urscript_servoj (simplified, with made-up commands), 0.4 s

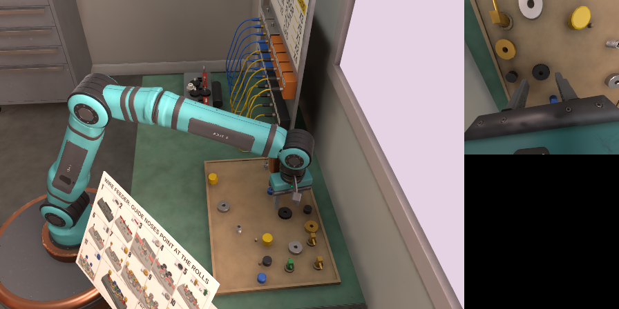R joints 40 21 79 0 80 -118, 680 -512 67, 0 0 -100, -98 21 0, 53. Base. Camera 192 -1101 1018, 32 63 -71, 90 -44 2
servoj([0.6911, 0.3594, 1.3777, -0.0005, 1.4012, -2.0512])
rq_move(132)
set_base([0.000, 0.000, 0.0000])

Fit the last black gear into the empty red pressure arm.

servoj([0.6891, 0.3675, 1.4361, -0.0005, 1.3347, -2.0492])
set_base([0.000, 0.000, 0.0001])
